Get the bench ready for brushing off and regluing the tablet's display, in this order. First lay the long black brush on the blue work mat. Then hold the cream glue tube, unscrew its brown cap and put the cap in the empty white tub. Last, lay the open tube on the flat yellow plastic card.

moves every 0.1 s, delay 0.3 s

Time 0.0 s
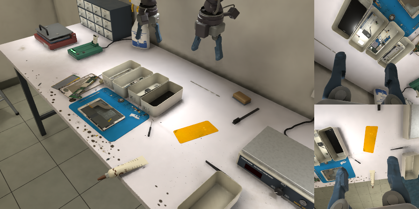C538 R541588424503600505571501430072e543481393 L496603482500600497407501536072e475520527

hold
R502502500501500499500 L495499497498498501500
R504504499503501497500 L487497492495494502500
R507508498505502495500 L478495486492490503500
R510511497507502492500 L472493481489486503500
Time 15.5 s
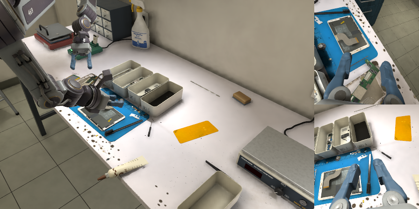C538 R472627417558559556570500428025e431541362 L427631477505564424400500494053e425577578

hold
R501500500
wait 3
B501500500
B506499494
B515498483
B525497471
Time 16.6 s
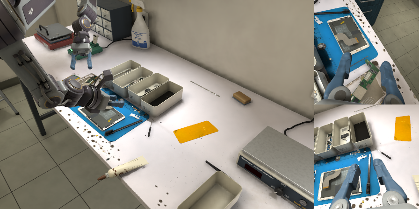C538 R473627416558559556569501427025e432541361 L428631477504564424400500495053e430577577

B552491440
B558490433
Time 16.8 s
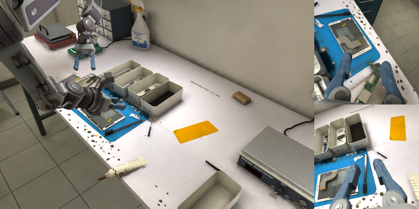C538 R475627412560559554566500425025e432541359 L433631475501564423400500498053e435577575

B563489427
R500500499 B566489424
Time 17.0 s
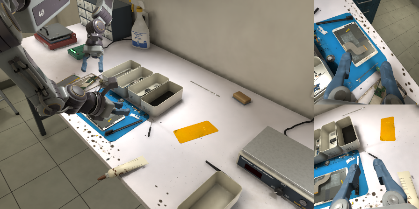C538 R481627402565559547559500419025e433541352 L445631468494564424400500508053e462577566

B567488422
B566488423
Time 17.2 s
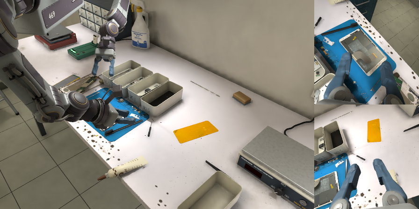C538 R485627394569559542552500415025e433541349 L454631462488564424401500516053e474577561

B564488425
B560490429
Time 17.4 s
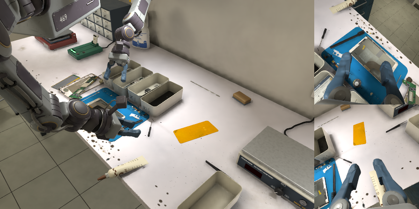C538 R490627380573559534542500409025e433541342 L467631452480564426404500527053e498577548

B555491435
B549492444
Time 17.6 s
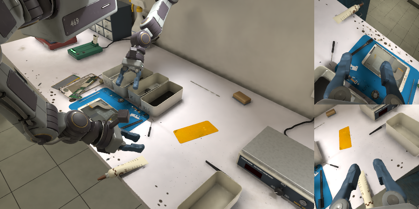C538 R493627366577559525531500405025e431541335 L479631441471564429407500538053e520577532

B541494453
B531495464
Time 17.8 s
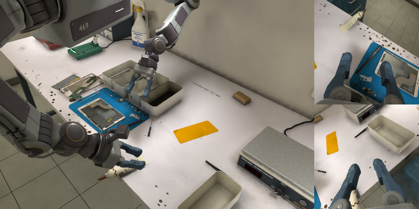C538 R494627353579559517521500402025e429541329 L488631428463564433412500548053e539577515

B521497475
B510499487
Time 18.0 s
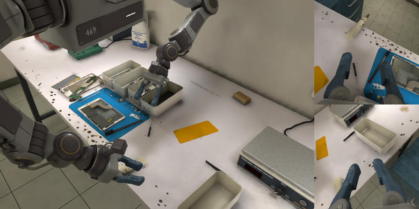C538 R494627343580559510512500401025e428541324 L495631418458564436417500555053e553577500

hold
hold
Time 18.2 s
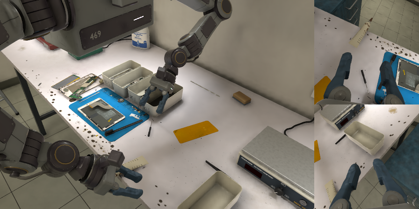C538 R494627335581559505506500400025e426541321 L499631410454564439420500560053e562577489

hold
hold
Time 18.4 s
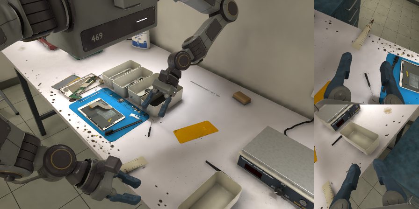C538 R493627332581559503504500400025e425541319 L500631408452564440422500562053e565577484

hold
hold
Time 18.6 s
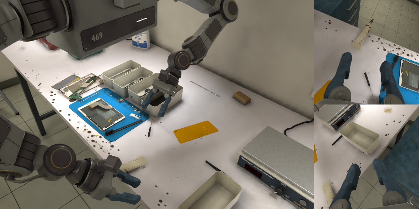C538 R492627333581559503504500400025e425541320 L499631409452564440422500562053e565577485

L493505490500502500500
L486510480500505500500
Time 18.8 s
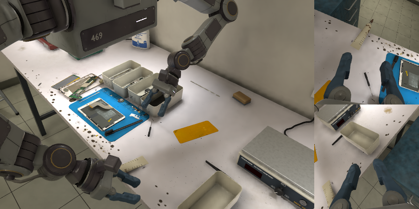C538 R493627333581559503504500400025e425541320 L499631408453564440421500562053e565577485

L477515468500508500500
L473518462500509500500
